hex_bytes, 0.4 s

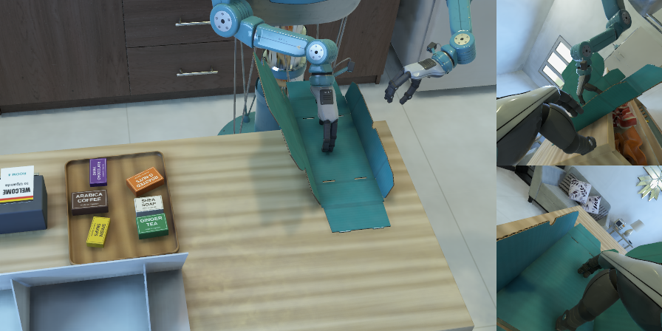R 275 1406 1440, 1 100 -1, 9 -1 -100, 88, tips 15 -5 124, 21 97 126, 3 98 125. L 468 1347 1529, -45 84 -30, 73 53 42, 51, tips 15 -15 124, 21 -78 125, 5 -84 125. Base. Camera 2222, 4 73 68, 100 -5 0

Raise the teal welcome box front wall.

8008008008008008001B480080080080080080080A80D8006A05626D06978F19C48EB8007E37FA7FF83A7FA7FA8297FA800800800
